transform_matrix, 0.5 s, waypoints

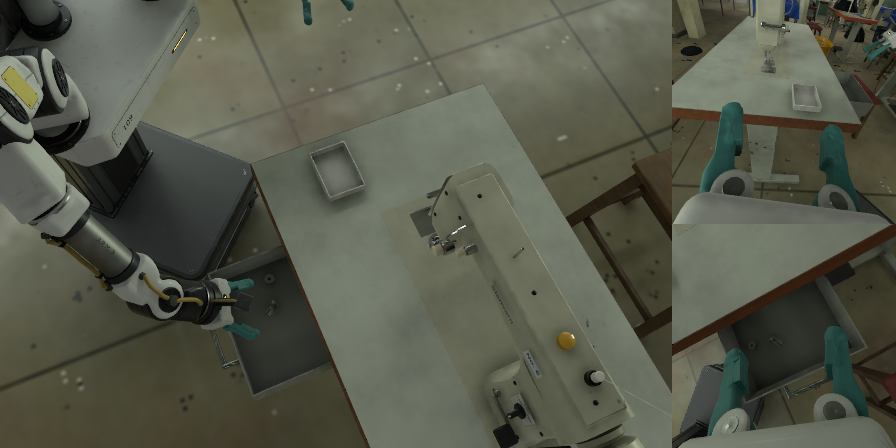R 490 -329 857, 54 32 -78, 52 -85 0, 72. L 395 263 926, 68 -70 -21, -74 -66 -13, 72. Camera 672 -521 1850, -9 37 -93, 93 37 5
right matrix: 0.665 0.520 0.536 0.490 0.406 -0.854 0.325 -0.329 0.627 0.001 -0.779 0.857; gripper: 0.072
left matrix: 0.049 -0.735 0.676 0.395 -0.247 -0.665 -0.705 0.263 0.968 -0.133 -0.215 0.926; gripper: 0.072

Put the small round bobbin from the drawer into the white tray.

right matrix: 0.466 0.809 0.357 0.481 0.655 -0.587 0.476 -0.292 0.595 0.012 -0.804 0.794; gripper: 0.052
left matrix: 0.049 -0.735 0.676 0.396 -0.248 -0.665 -0.705 0.262 0.968 -0.133 -0.215 0.926
